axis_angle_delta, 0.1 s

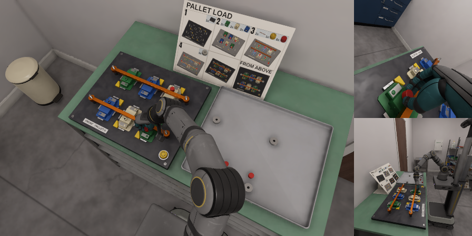R 392 340 70, 0 0 -100, -18 98 0, 12, tips 12 28 104, 20 51 105, 5 52 105. Base. Camera 162 25 869, 36 26 -90, 47 -88 -7

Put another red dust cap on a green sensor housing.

position: 0.0 0.0 -0.8; gripper: 0.0; thumb: 0.1 1.1 -0.3; index: -0.1 -0.5 -0.1; middle: 0.0 -0.5 -0.2
base: 0.0 0.0 0.0
